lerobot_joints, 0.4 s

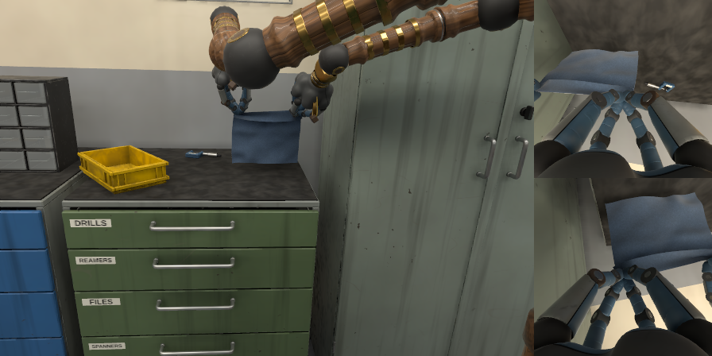R joints -29 83 -108 58 36 -67 65, 729 453 1168, 78 18 -60, 37 63 68, 2, tips 0 -10 180, 12 -2 180, -1 12 182, -12 3 180. L joints 77 61 -67 83 67 -82 -49, 732 656 1173, 42 -14 -90, -62 68 -39, 2, tips 0 11 180, 8 0 179, -1 -10 180, -13 -3 180. Torso joints 561. Camera -518 647 1344, 95 -7 -31, -6 -100 3
{"right_j1.pos": -28.9, "right_j2.pos": 83.0, "right_j3.pos": -107.6, "right_j4.pos": 58.5, "right_j5.pos": 35.7, "right_j6.pos": -67.1, "right_j7.pos": 64.9, "right_grip.pos": 1, "right_thumb_x.pos": 0.0, "right_thumb_y.pos": -10.1, "right_thumb_z.pos": 179.6, "right_index_x.pos": 12.0, "right_index_y.pos": -1.8, "right_index_z.pos": 179.7, "right_middle_x.pos": -1.0, "right_middle_y.pos": 11.8, "right_middle_z.pos": 182.1, "right_ring_x.pos": -12.1, "right_ring_y.pos": 3.2, "right_ring_z.pos": 180.1, "left_j1.pos": 76.8, "left_j2.pos": 61.3, "left_j3.pos": -67.2, "left_j4.pos": 82.9, "left_j5.pos": 67.0, "left_j6.pos": -81.5, "left_j7.pos": -49.1, "left_grip.pos": 1, "left_thumb_x.pos": 0.0, "left_thumb_y.pos": 11.3, "left_thumb_z.pos": 180.4, "left_index_x.pos": 8.5, "left_index_y.pos": 0.3, "left_index_z.pos": 179.0, "left_middle_x.pos": -0.7, "left_middle_y.pos": -10.1, "left_middle_z.pos": 179.9, "left_ring_x.pos": -12.9, "left_ring_y.pos": -3.0, "left_ring_z.pos": 180.0, "t1.pos": 560.6}

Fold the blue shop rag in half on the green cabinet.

{"right_j1.pos": -29.0, "right_j2.pos": 80.7, "right_j3.pos": -108.3, "right_j4.pos": 60.2, "right_j5.pos": 36.0, "right_j6.pos": -66.9, "right_j7.pos": 67.2, "right_grip.pos": 0, "right_thumb_x.pos": 0.0, "right_thumb_y.pos": 3.0, "right_thumb_z.pos": 172.2, "right_index_x.pos": -5.9, "right_index_y.pos": -0.3, "right_index_z.pos": 168.8, "right_middle_x.pos": -0.2, "right_middle_y.pos": -10.9, "right_middle_z.pos": 168.4, "right_ring_x.pos": 6.9, "right_ring_y.pos": 0.0, "right_ring_z.pos": 168.7, "left_j1.pos": 80.7, "left_j2.pos": 58.2, "left_j3.pos": -70.5, "left_j4.pos": 85.5, "left_j5.pos": 65.1, "left_j6.pos": -80.8, "left_j7.pos": -49.7, "left_grip.pos": 0, "left_thumb_x.pos": 0.0, "left_thumb_y.pos": -2.3, "left_thumb_z.pos": 172.6, "left_index_x.pos": -7.8, "left_index_y.pos": 0.1, "left_index_z.pos": 168.9, "left_middle_x.pos": 0.2, "left_middle_y.pos": 7.7, "left_middle_z.pos": 168.8, "left_ring_x.pos": 5.0, "left_ring_y.pos": 0.3, "left_ring_z.pos": 169.7, "t1.pos": 560.3}
